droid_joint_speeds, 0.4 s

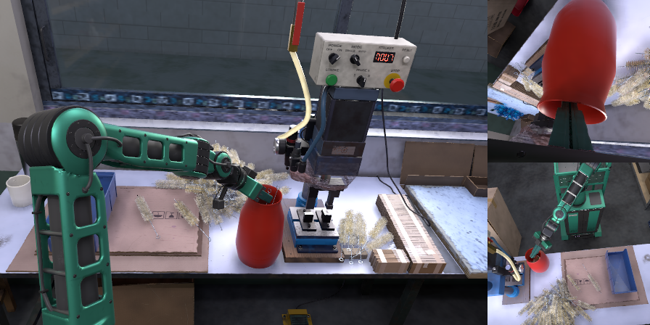R joints -25 25 -59 113 2 10 -153, 838 -422 238, 42 -61 -67, 80 60 -5, 1. Camera -87 -236 929, 85 -10 -52, -7 -99 8

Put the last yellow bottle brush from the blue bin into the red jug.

[-0.01, -0.01, 0.00, 0.00, 0.01, 0.01, 0.00, 0.86]
